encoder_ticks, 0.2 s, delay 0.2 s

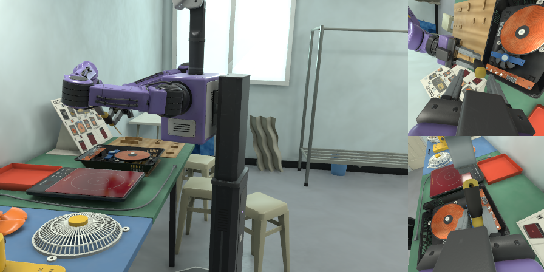R joints 114 55 55 109 -13 -46 -64, 481 -81 182, 1 82 -58, 100 -1 0, 30. L joints 96 42 94 107 -49 -68 -90, 480 -12 257, 5 -66 -75, -14 74 -66, 54. Torso joints 733. Base. Camera -405 1426 510, 27 -94 -22, -96 -29 4
3342,2676,2677,3290,1897,1519,1325,30,3145,2521,3117,3262,1488,1276,1025,54,733,0,0,2048

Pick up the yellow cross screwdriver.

3294,2760,2718,3285,1978,1454,1247,1,3111,2486,3153,3226,1516,1278,909,58,733,0,0,2048
